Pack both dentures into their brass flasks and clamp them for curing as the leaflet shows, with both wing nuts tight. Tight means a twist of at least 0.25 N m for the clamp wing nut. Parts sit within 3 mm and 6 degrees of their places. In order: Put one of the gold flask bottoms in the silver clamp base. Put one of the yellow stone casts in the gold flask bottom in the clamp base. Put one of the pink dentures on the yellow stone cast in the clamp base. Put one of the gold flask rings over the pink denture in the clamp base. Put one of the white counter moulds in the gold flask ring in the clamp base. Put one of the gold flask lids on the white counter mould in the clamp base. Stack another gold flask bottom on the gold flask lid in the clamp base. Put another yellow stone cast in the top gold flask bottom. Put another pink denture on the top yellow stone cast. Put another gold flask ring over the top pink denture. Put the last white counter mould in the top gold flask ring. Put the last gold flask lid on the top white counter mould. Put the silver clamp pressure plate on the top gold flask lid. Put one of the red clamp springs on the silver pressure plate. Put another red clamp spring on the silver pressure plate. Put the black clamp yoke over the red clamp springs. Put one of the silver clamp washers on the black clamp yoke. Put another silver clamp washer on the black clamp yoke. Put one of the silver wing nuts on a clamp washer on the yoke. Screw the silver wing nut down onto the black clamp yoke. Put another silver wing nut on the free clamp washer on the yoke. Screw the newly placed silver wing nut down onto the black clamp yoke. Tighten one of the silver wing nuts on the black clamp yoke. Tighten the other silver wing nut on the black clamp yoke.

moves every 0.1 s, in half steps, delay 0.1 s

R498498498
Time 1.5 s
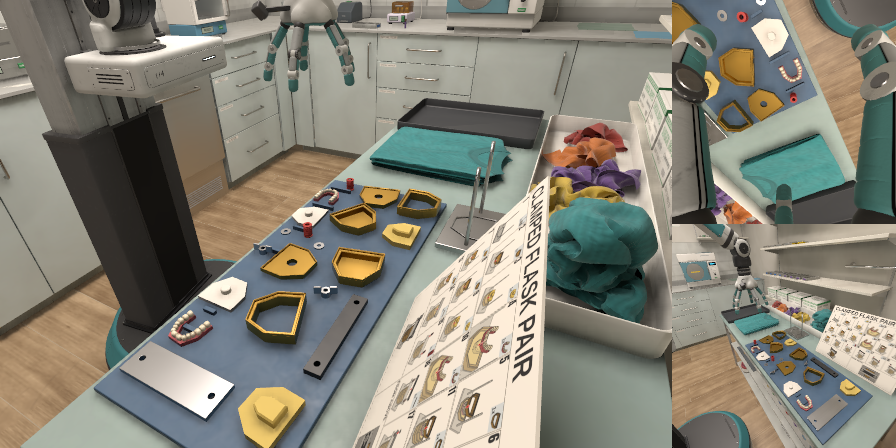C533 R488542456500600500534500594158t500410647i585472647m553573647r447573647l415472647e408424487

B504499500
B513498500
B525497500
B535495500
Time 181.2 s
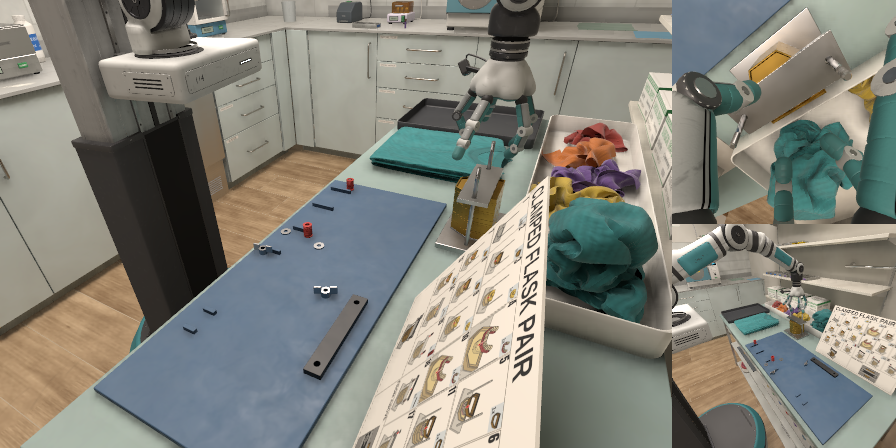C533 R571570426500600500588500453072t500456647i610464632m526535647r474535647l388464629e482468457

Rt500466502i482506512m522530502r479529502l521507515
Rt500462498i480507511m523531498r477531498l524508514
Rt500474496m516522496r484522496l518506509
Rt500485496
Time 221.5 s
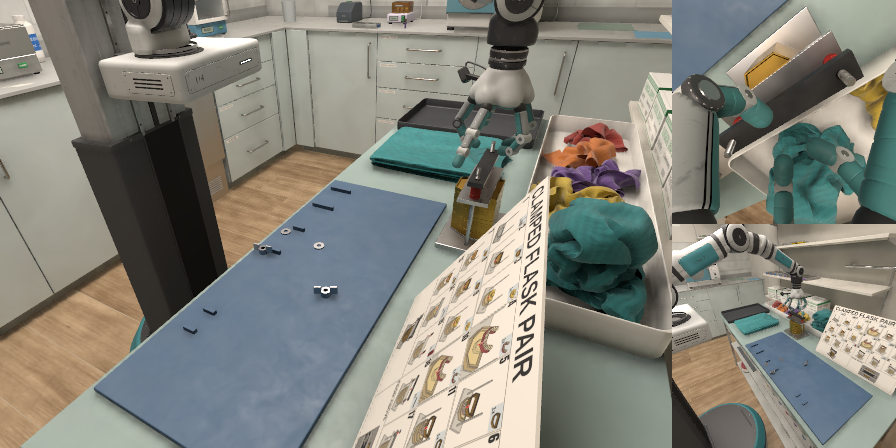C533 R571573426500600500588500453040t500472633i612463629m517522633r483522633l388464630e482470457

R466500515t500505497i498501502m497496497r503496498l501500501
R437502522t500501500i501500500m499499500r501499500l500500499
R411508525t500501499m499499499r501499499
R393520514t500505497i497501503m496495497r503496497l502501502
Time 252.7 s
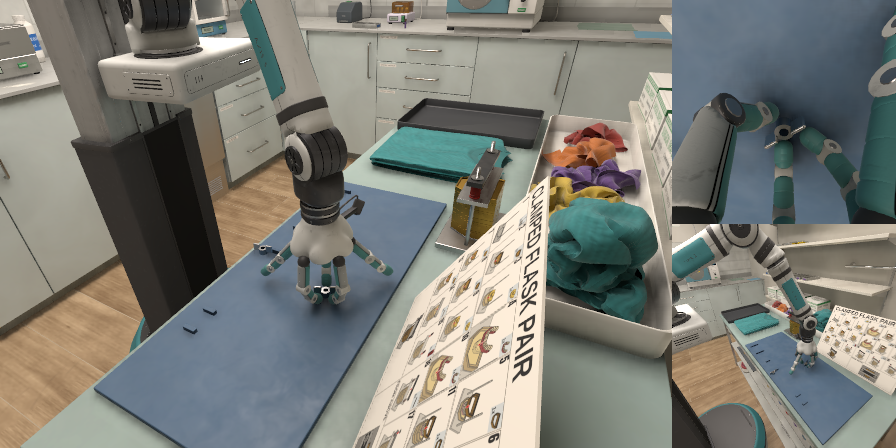C533 R493615378500600500497500400025t500480647i609465633m513518647r488516647l390464632e456467423

Rt500504500m497496500r504496500
Rt500503499m499499499r502498499
Rt500506497i502499498m496495497r504494497l499500499
Rt500510494i498500501m494492495r506492494l502501502
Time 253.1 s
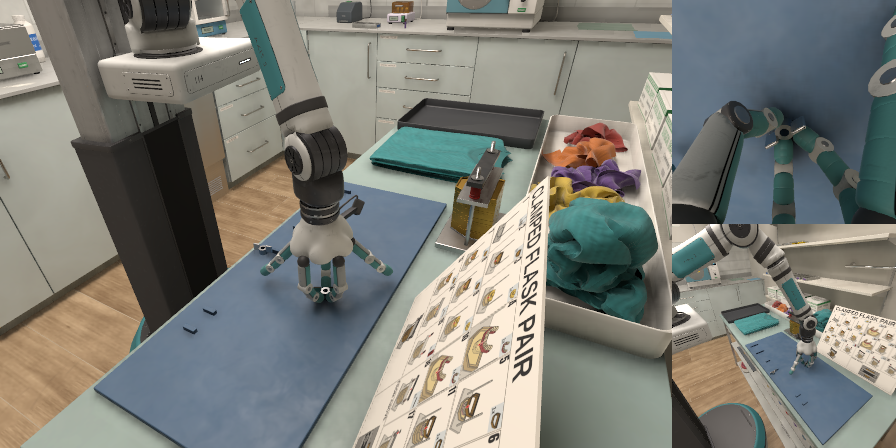C533 R492615378500600500497500400015t500485647i609465633m510513647r490513648l390464632e456467423

Rt500510494i495501504m494492495r506492495l505502505
Ri494502504l506502505
Rt500509495i496501503l506502505
Ri498501501l505502504
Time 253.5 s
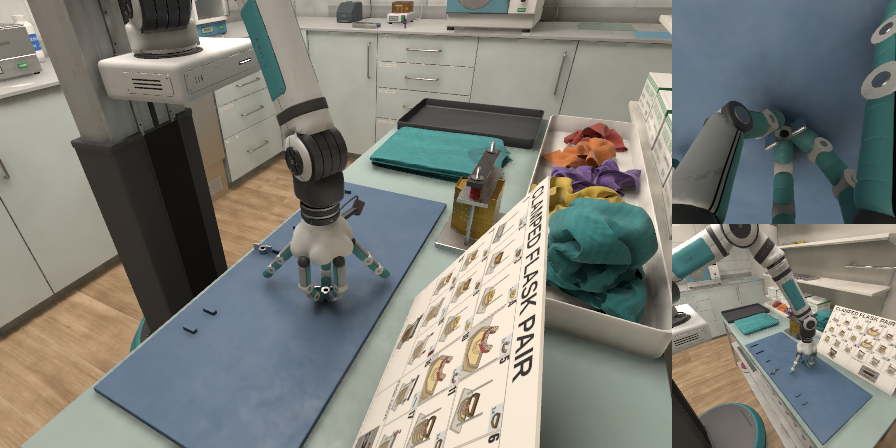C533 R493615378500600500497500400012t500487645i602466638m509512646r491512646l395466636e457468423

R498494500
R498490500
R498482500
R498474500i503499498l501500501
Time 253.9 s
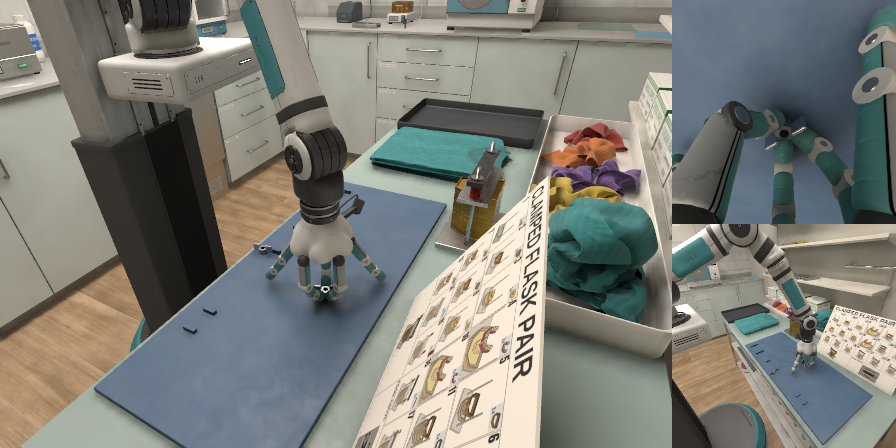C533 R492614378500600500497500400012t500487645i596469642m509512646r491512646l399467639e456467423

R500466502
R498464502
R500468500
R498476500
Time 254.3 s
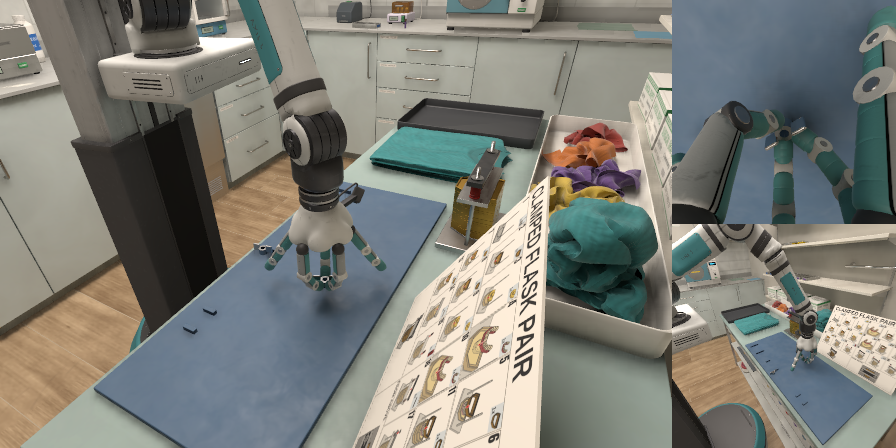C533 R493608378500600500497500400012t500487645i597468642m509512646r491512646l400468640e455462425

R498486502
hold
hold
R512492510500496500500
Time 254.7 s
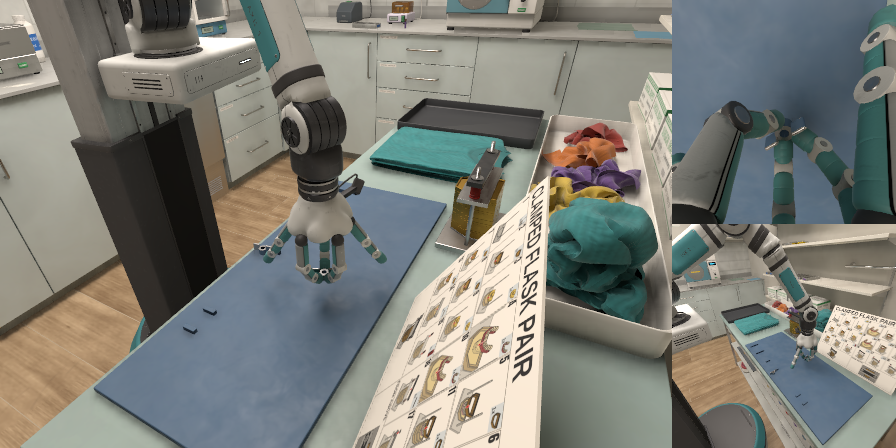C533 R492605378500600500497500400012t500487645i597468642m509512646r491512646l400468640e454460426

R528484521500490500500
R553474541500482500500
R574464557500474500500
R588456569500470498500
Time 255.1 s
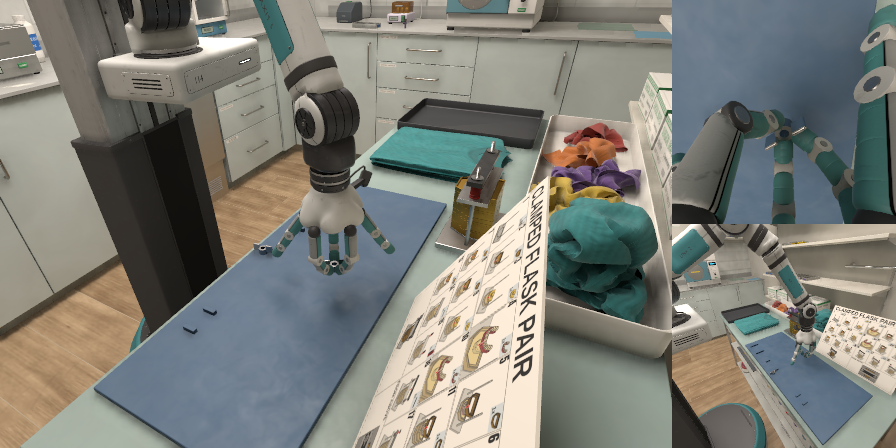C533 R499602383500600500504500400012t500487645i597468642m509512646r491512646l400468640e457459429

R593454572500468498500
R595454574500466498500
R597454573500466500500
R595454574500466500500
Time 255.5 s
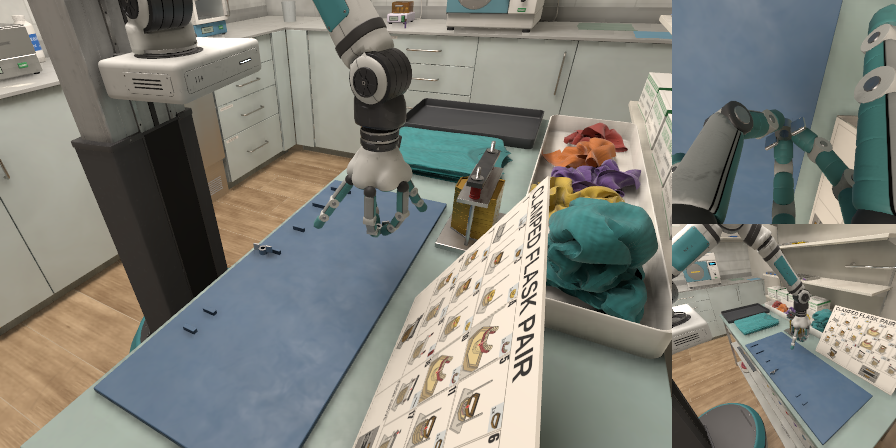C533 R519593398501600499528499404012t500487645i597468642m509512646r491511646l400468640e463455440

R595452574500466498500
R595452574500466498500
R597454573500468498500
R595454572500468498500
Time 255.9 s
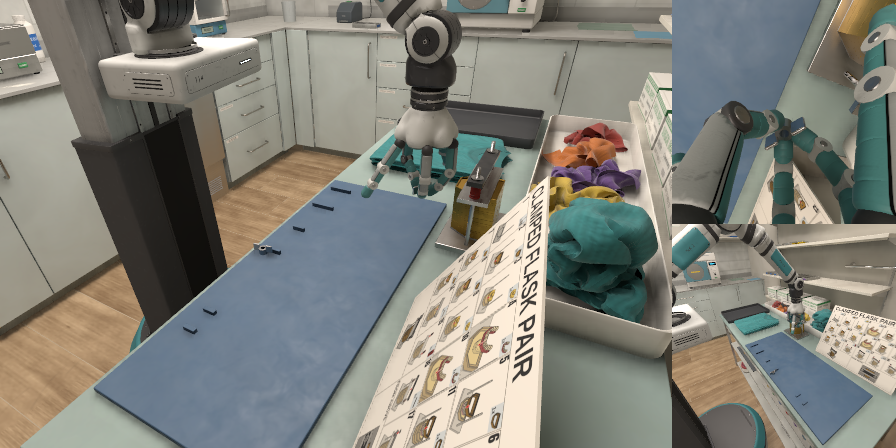C533 R540583414501600499551499414012t500487645i597468642m509512646r491511646l400468640e470455451

R595454572500466500500
R595454572500466500500
R593456570500468498500
R583464564500470498500
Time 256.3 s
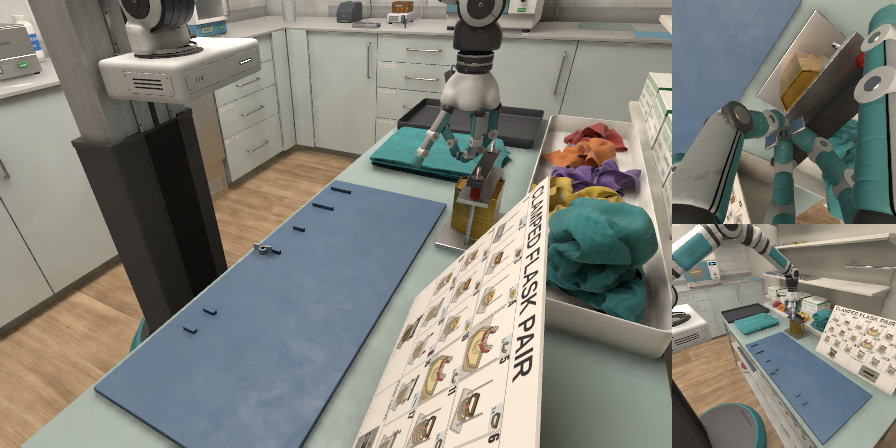C533 R561574429501600499571498430012t500487645i597468642m509512646r491511646l400468640e477460459

R569476554500474500500
R546494536500484500500
R524506518502492498500
R507506505502496498500
